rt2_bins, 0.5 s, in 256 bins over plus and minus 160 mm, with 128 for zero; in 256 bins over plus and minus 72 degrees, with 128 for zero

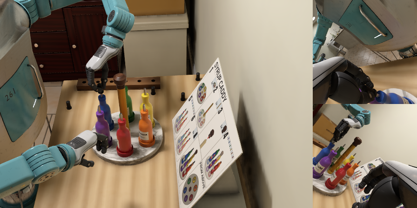R 422 -148 192, 15 38 -91, 38 83 41, 30, tips 15 24 124, 24 69 125, 6 69 125. L 337 143 198, 6 -13 -99, 49 86 -9, 5, tips 15 -38 124, 25 -57 126, 7 -58 125. Base. Camera 789 -874 1026, -20 74 -64, 97 23 -4

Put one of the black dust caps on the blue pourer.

0 128 128 128 128 128 128 175 128 128 128 128 128 128 128 128 128 128 128 140 128 128 128 255 128 128 128 128 128 128 128 128 128 128 128 128
